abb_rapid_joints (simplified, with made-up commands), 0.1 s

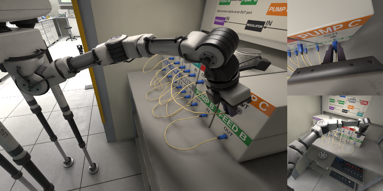R joints -31 107 87 65 -77 -85 -63, 961 18 185, 45 24 -86, 46 -89 0, 14. Torso joints 625. Base. Camera 787 -355 454, -22 80 -56, 97 26 0
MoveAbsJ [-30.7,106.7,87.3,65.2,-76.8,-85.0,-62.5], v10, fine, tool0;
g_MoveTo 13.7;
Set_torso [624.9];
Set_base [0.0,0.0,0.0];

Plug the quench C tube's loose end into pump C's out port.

MoveAbsJ [-29.9,106.4,87.4,62.8,-76.5,-84.7,-61.0], v100, fine, tool0;
g_MoveTo 0.0;
Set_base [0.1,0.1,0.0];
